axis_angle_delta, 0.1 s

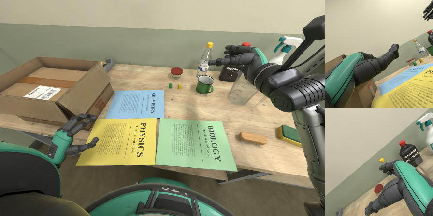R 494 -117 287, 56 80 -22, 82 -56 4, 96, tips 15 -12 123, 21 106 124, 4 106 125, -13 107 122, -28 104 102. L 261 312 82, 82 -30 -48, -49 6 -87, 20, tips 93 -65 76, 21 -100 126, 4 -100 125, -13 -100 122, -29 -98 105. Camera 107 13 454, 63 11 -77, 16 -99 -1

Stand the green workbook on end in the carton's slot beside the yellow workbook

right position: 0.0 0.0 0.0
left position: -3.8 3.2 -0.4; rotation: 0.03 -0.19 -0.98 1.2; gripper: 2.0; thumb: 0.0 0.0 0.0; ring: 0.0 0.0 0.0; little: 0.1 -0.1 -0.1
